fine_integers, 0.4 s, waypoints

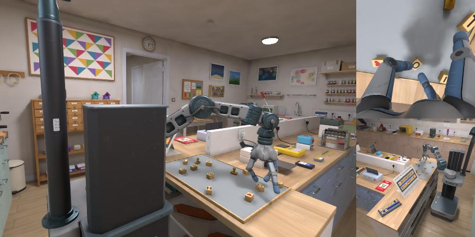R -270 -562 66, 1 0 -100, -57 -82 0, 24, tips 0 -22 156, 114 0 146, 0 21 156, -113 0 147. Base. Camera -629 189 417, 79 -61 -13, -61 -79 3
-27019,-56239,6554,-29959,9340,-85,2387,0,-2204,15612,11401,0,14613,0,2083,15588,-11312,0,14654,0,0,0

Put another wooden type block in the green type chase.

-26728,-56457,3862,-29988,9480,-12,2347,0,-2213,15621,11368,0,14636,0,2138,15599,-11319,0,14647,-68,0,0
